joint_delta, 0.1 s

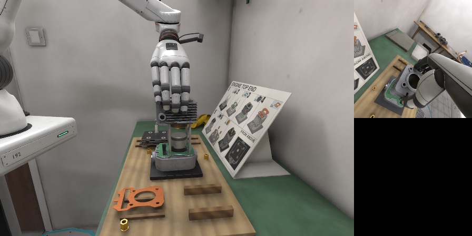R joints -30 21 98 -63 89 91, 585 149 1030, -1 0 -100, 28 -96 0, 101, tips 21 8 177, 30 130 179, 6 130 178, -18 129 173, -39 130 154. Torso joints 549. Base. Camera 686 -410 1144, -18 94 -28, 98 18 -1

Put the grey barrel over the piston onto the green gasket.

R499514514506472530485t498532497i499485500m500489499r501494500l500500500
